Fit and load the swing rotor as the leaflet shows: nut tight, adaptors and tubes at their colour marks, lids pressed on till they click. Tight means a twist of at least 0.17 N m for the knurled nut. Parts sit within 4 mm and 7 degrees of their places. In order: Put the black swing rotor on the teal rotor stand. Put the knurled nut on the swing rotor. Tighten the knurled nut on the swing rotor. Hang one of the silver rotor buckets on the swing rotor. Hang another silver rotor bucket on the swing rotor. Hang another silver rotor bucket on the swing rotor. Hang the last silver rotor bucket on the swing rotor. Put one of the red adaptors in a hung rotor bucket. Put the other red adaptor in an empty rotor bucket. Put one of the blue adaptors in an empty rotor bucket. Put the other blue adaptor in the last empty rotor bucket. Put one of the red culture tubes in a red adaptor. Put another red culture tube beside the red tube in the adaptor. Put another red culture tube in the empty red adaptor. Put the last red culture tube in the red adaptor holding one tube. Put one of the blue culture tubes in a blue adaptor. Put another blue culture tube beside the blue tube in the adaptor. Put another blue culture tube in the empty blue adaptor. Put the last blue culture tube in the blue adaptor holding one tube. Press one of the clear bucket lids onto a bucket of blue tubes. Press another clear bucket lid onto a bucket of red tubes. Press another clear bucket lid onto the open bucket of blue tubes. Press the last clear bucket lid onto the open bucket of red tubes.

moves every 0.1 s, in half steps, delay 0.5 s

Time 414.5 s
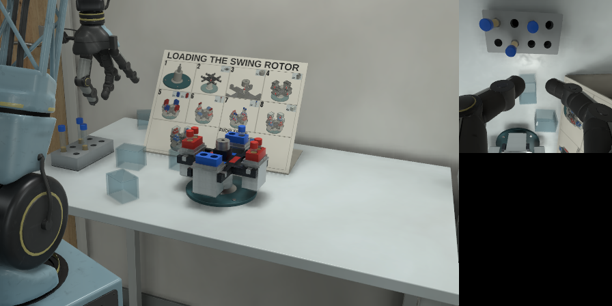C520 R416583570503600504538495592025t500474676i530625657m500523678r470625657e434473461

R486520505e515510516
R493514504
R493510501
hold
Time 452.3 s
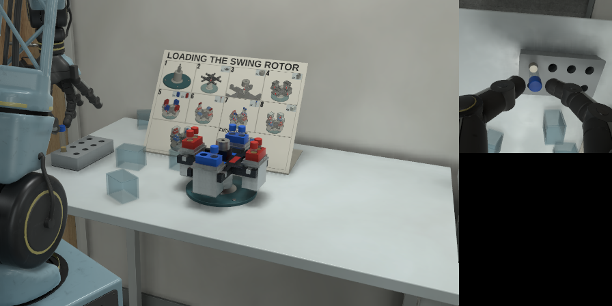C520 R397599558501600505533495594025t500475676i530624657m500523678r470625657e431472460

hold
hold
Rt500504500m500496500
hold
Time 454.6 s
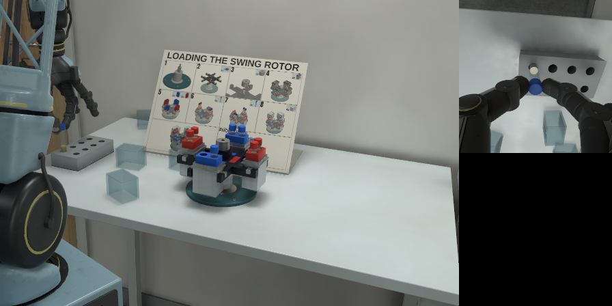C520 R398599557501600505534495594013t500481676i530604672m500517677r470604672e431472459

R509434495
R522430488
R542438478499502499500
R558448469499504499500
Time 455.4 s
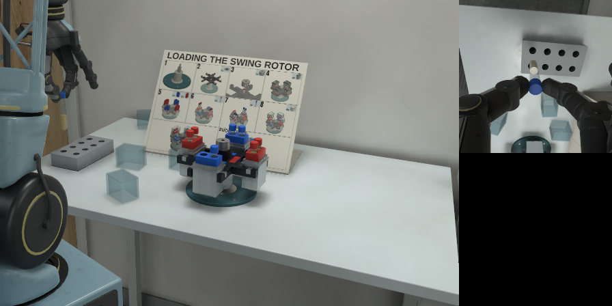C520 R402575555502600505534494594013t500481676i530598675m500517677r470598676e429467446

R577474460499506499500
R577480457500506500500
R577486457500506500500
R577490457499506499500
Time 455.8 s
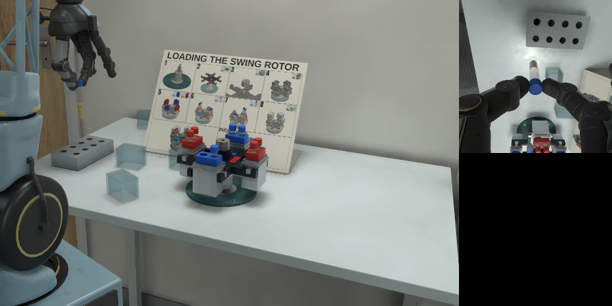C520 R417567546502600505537495593013t500481676i530598675m500517677r470598676e427464433

R577494460499506499500
R578498462499506499500
R580496457499506499500
R582498456499506499500
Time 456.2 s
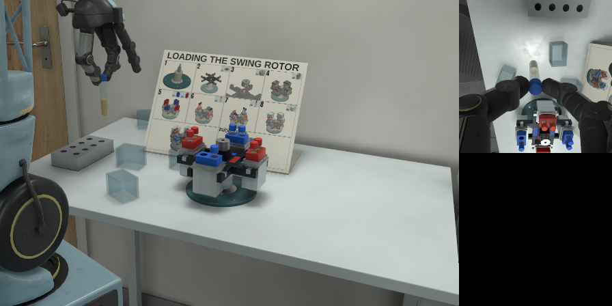C520 R434562537501600506541494591013t500481676i530598675m500517677r470598676e424463422

R582498456499506499500
R579496456499506499500
R574496460
R571496463499504499500
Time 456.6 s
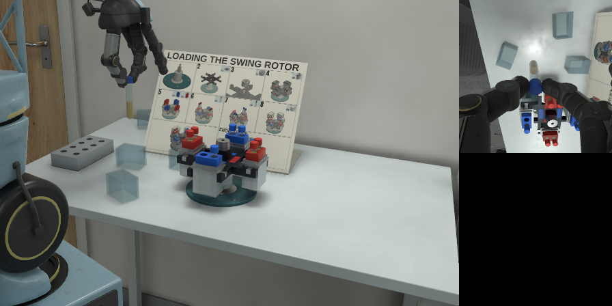C520 R451561529502600505545494589013t500481676i530598675m500517677r470598676e422462416

R568496465499506499500
R564496466500506500500
R557500468500504500500
R551504470499504499500
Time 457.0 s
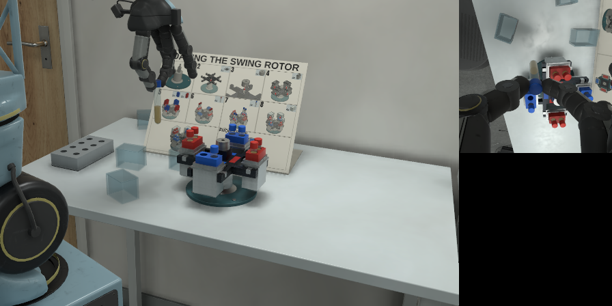C520 R468561519502600505548495587013t500481676i530598675m500517677r470598676e421462413

R542512475499504499500
R536520481
R525528486
R515532492500502500500
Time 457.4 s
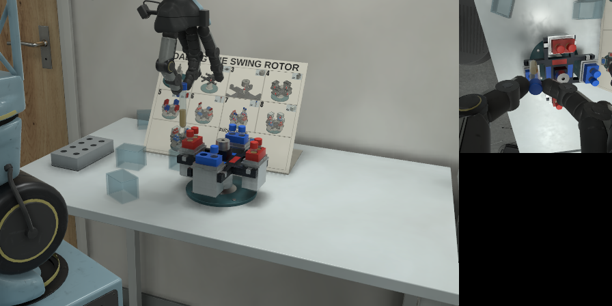C520 R482560512502600505551495586013t500481676i530598675m500517677r470598676e422462413

R507528496
R503524497
R501518499
R501512499
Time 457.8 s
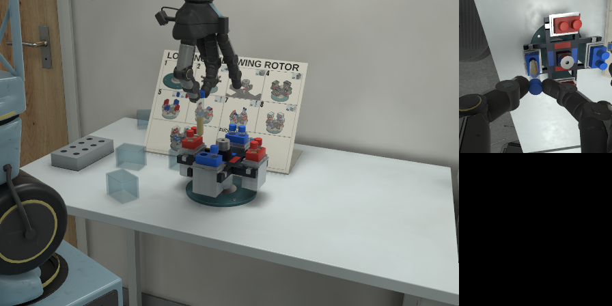C520 R489564508502600504553495585013t500481676i530598675m500517677r470598676e424462414

R501506499
hold
hold
hold
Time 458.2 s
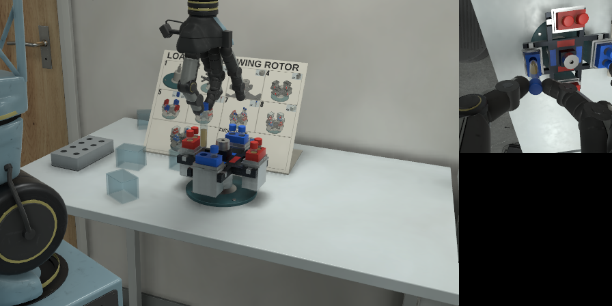C520 R490570507502600505554495584013t500481676i530598675m500517677r470598676e425462415

R500502500
R500504500
R500506500499500499500
R500508500
R500512500
R500512500
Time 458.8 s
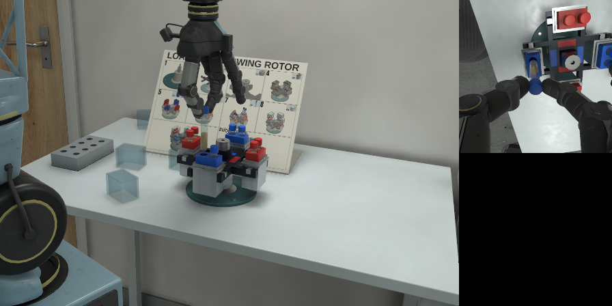C520 R491571507502600505554495584013t500481676i530598675m500517677r470598676e425462416

R500512500
R500512500
R500512500
R500510500
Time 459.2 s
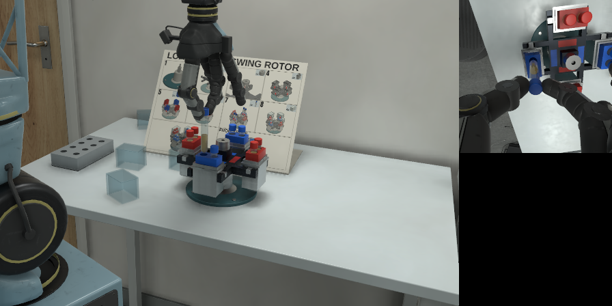C520 R491572507503600504554495584013t500481676i530598675m500517677r470598676e426462416

R500510500
R501512499
R501512499
R500512500
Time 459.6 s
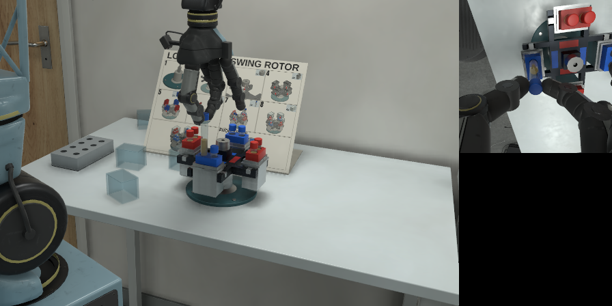C520 R491575507503600504554495584013t500481676i530598675m500517677r470598676e426462417

R499510501
R499510501
R500512500
R500512500
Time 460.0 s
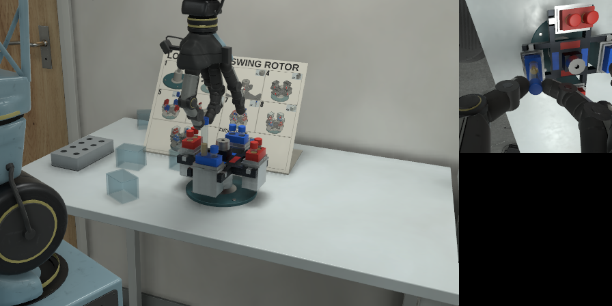C520 R491577507503600504554495584013t500481676i530598675m500517677r470598676e427462418

R500510500t500507497m500492497r500501499
R500510500
R500512500
R499512499t500506498r500498500
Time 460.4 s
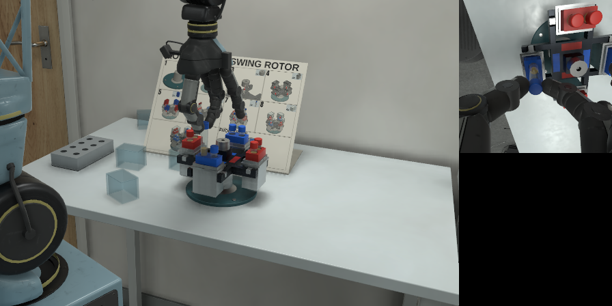C520 R491580507503600504554495584013t500481676i530598675m500517677r470598676e428463419

R499510499
R500510500r500497501
R500512500
R500512500
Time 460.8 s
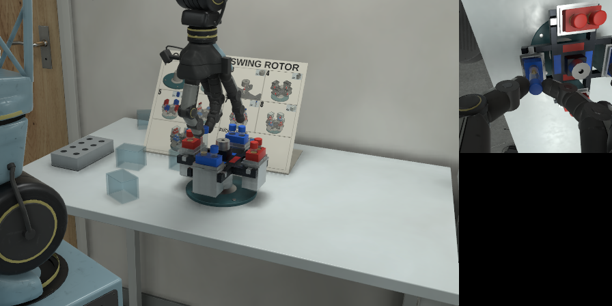C520 R491582507503600504554495584013t500481675i530598675m500517678r470598675e429463419

R500510500
R501510501
R501510501
R500510500
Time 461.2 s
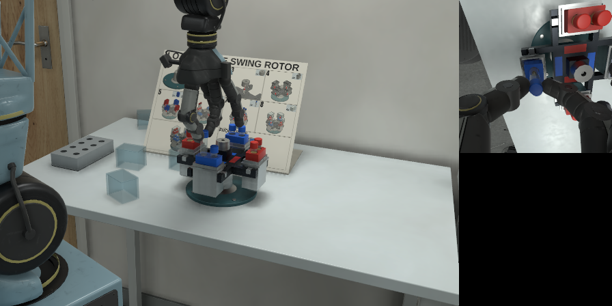C520 R491585507503600504554495584013t500481675i530598675m500517678r470596676e429463420

R500510500
R500510500
R500512500
R500512497
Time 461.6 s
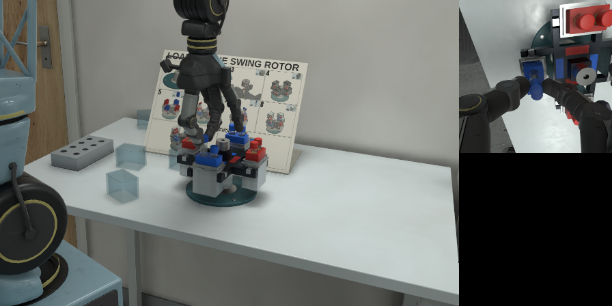C520 R491587507503600504554495584013t500481675i530598675m500517678r470595676e430463421

R500510497
R500508500
R500508500
R500506500
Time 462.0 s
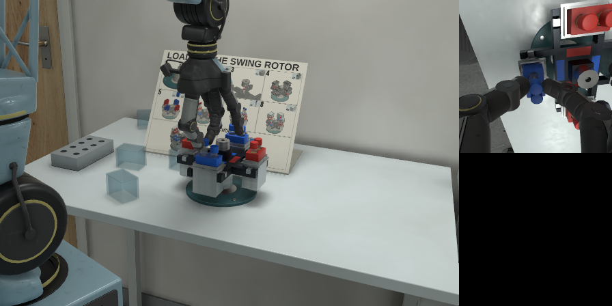C520 R491589507503600504554495584013t500481675i530598675m500517678r470595676e431463422

R500500500
hold
hold
hold
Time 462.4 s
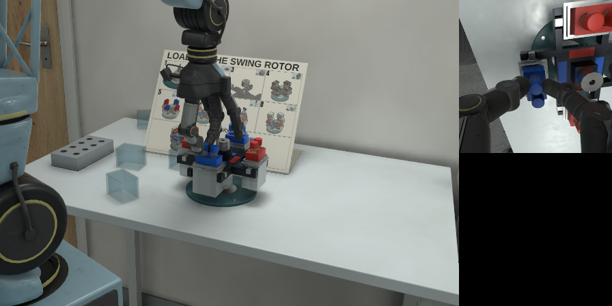C520 R491592507503600504554495584013t500481675i530598675m500517678r470595676e432463423

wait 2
Rt500505498m500493498
Rt500502499m500497499
Rt500499500m500501500
hold
Rt500499500m500501500
Rt500499500
Rt500497500m500502500
Rt500496500m500503500
Rt500497500
Rt500497500i500513492r500514493
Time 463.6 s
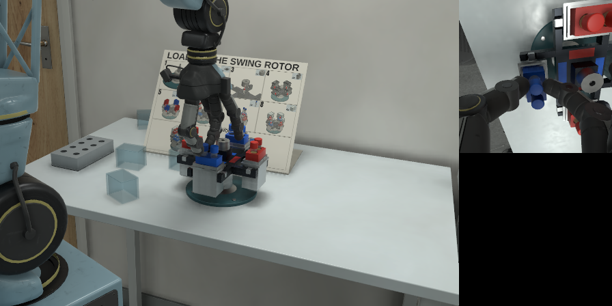C520 R491592507503600504554495584017t500480675i530598675m500519678r470595676e432463423

Ri500519488m500501500r500520489
Ri500520487m500501500r500522486
Ri500514489r500515489
Ri500509492r500511491
Rr500507494
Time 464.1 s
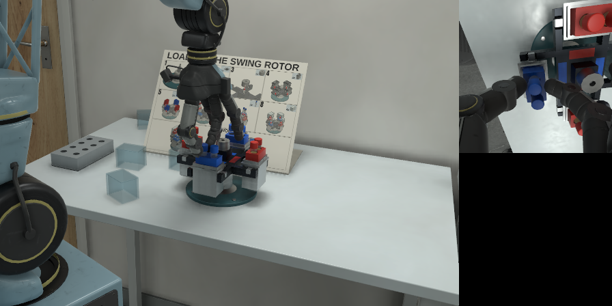C520 R491592507503600504554495584023t500476675i530600675m500522678r470597675e432463423

Ri500505496
Ri500508493
R500498500r500501499
R500496500i500504496
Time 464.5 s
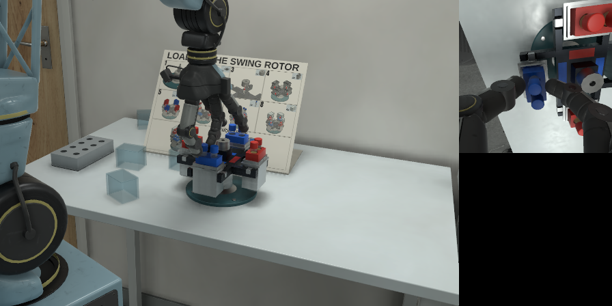C520 R491592507503600504554495584025t500475675i530619662m500523678r470620661e432463423

R500490500i500501499
R500484500r500501500
R500478500i500503498
R499474499
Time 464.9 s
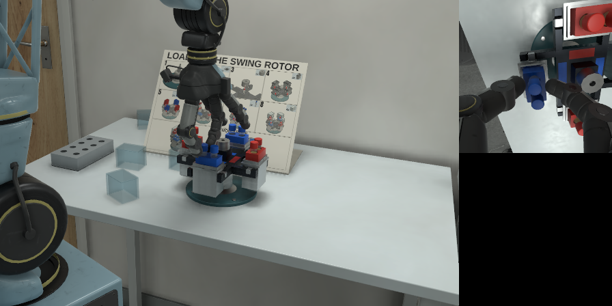C520 R491592507503600504554495584025t500475675i530624658m500523678r470624657e432463423

R500472500i500501499
R500474500
R500480500
R500486500
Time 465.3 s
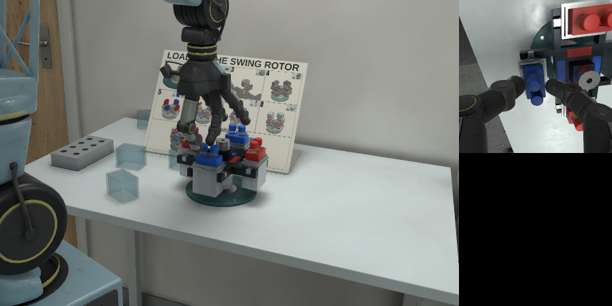C520 R491588507503600504554495584025t500475675i530623658m500523678r470625656e431463422

R500490500
hold
R500498500
hold
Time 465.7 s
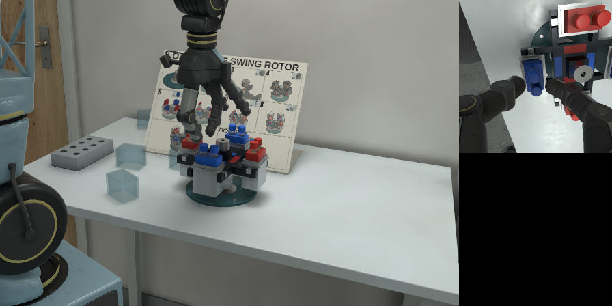C520 R491583507503600504554495584025t500475675i530625657m500523678r470625657e429463419

hold
R496496501t500498500m500502500
R490492507500498500500t500494500m500506500
R482488510500496500500t500491500m500509500
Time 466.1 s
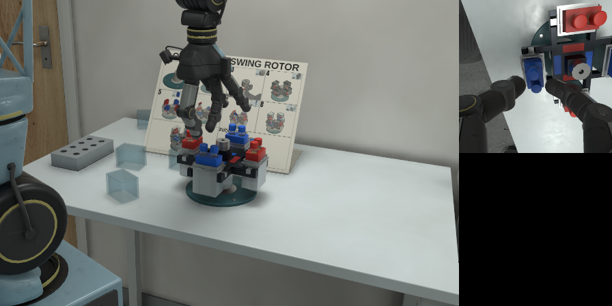C520 R491582507503600504554495584025t500475675i530625657m500523678r470625657e428463419

R477484513500494500500t500489500m500511500
R467478517500492500500t500488500m500512500
R458476522500488500500t500487500m500512500
R452480530500482500500t500487500m500512500
R449486536499476501500t500487500m500512500
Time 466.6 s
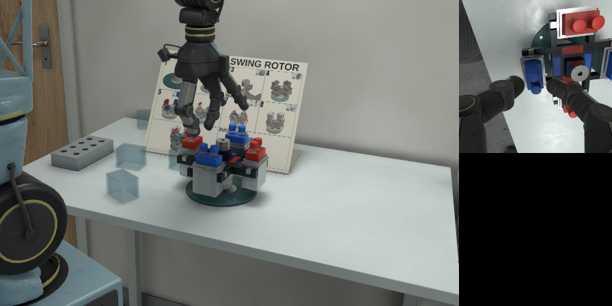C520 R488580508503600504552495585033t500471675i530625657m500528678r470625657e428462419

R444492537497470500500
R443498538499468499500
R444500540500466500500
R445502541500466500500
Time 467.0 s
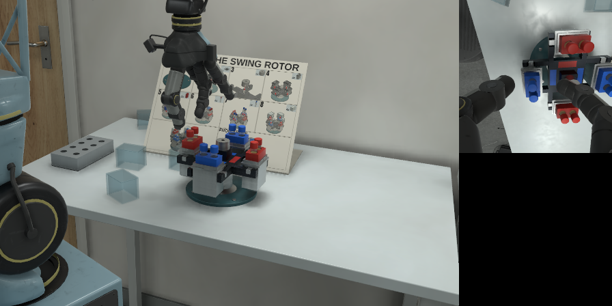C520 R480576513503600504544495590061t500457676i530625657m500541678r470625657e425462417

R444502540499466499500
R443502535499466499500
R446504535500466500500
R446506535500466500500
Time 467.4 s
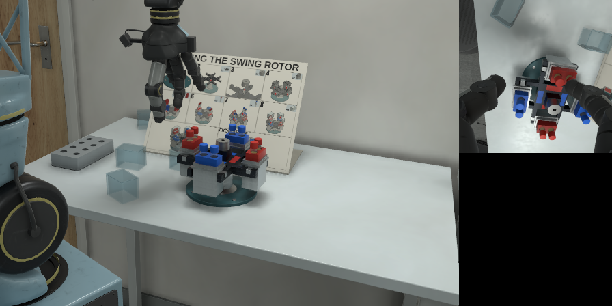C520 R468575521503600504522496597077t500449676i530625657m500549678r470625657e426463419

R444506537499466499500
R446506538499466499500
R447504540501466499500
R446504538501468499500
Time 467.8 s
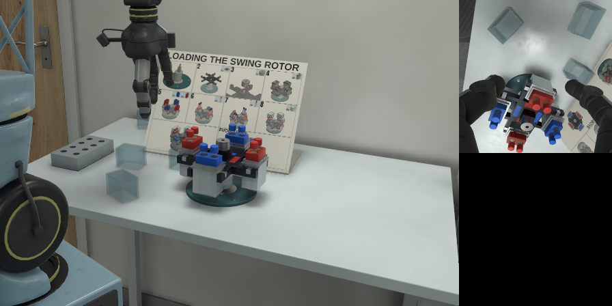C520 R456575530503600503496497600078t500449676i530625657m500549678r470625657e427463423

R443504538501466499500
R441504539501466499500
R443504538501466499500
R443502538501466499500
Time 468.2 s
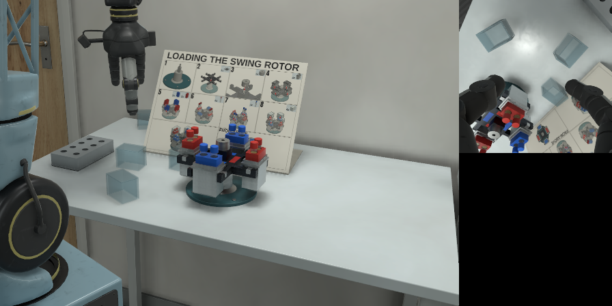C520 R444577538504600503471498596078t500449676i530625657m500550678r470625657e429464429

R444504537500466500500
R447502537501466499500
R450506540501466499500
R454506544501466499500
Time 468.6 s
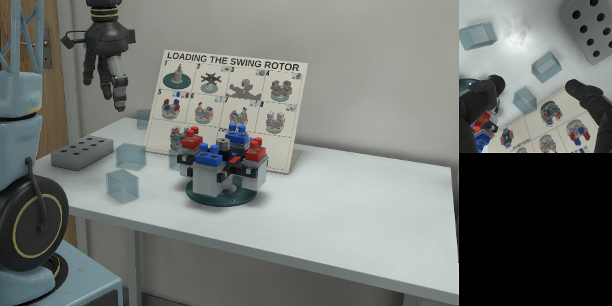C520 R431577546504600505447498585078t500448676i530625657m500550678r470625657e430465436

R462508550501468499500
R467508556501466499500
R475508565501466499500
R486512574501466499500
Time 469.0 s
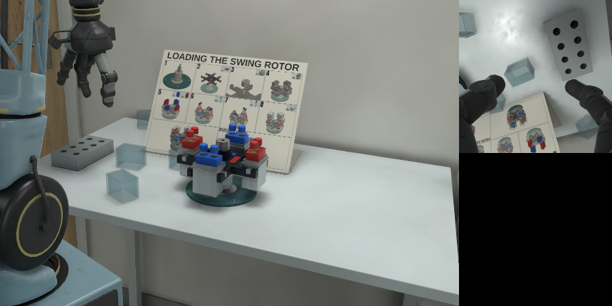C520 R420578555504600506427499568078t500448676i530625657m500550678r470625657e431467444

R496514582501466499500
R502518589501466499500
R511520593501470499500
R516520593501472499500
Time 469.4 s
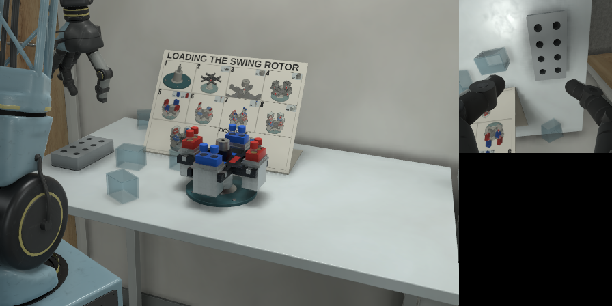C520 R413580567504600507412500548078t500448676i530625657m500550678r470625657e433471457

R522518590503472500500
R527518589503474500500
R529516589501474499500
R528516591501474499500
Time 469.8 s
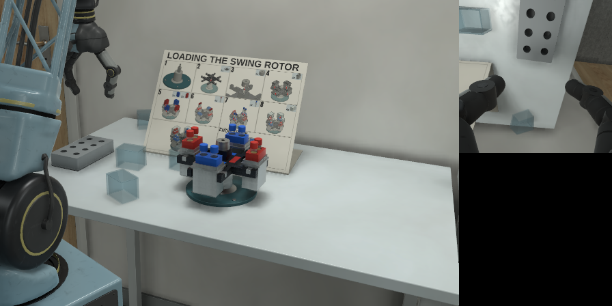C520 R413584586503600507403501524078t500448676i530625657m500550678r470625657e438480474

R529520589501476499500
R532520584504478499500
R536522578504480499500
R539520573501482499500
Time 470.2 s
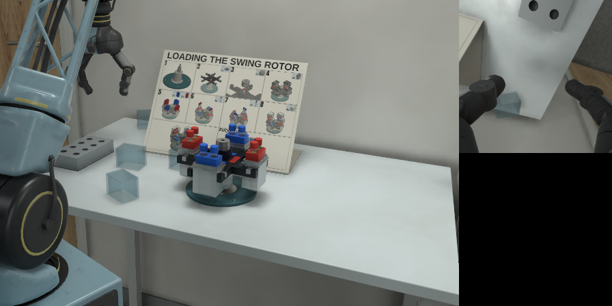C520 R418587606502600508400502504078t500448676i530625657m500550678r470625657e443492491

R541522563501488499500
R540522553501492499500
R538520542
R532522536503496500500
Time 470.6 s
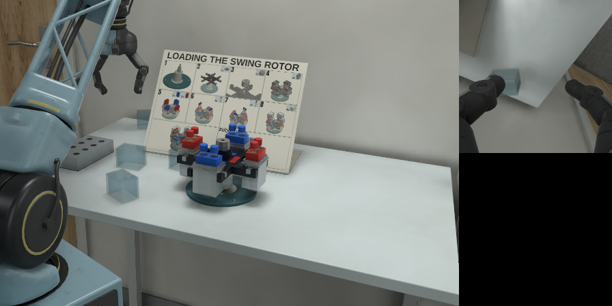C520 R425592624501600509401502487078t500448676i530625657m500550678r470625657e446507505

R523526525
R516528515
R510530508
R508524503
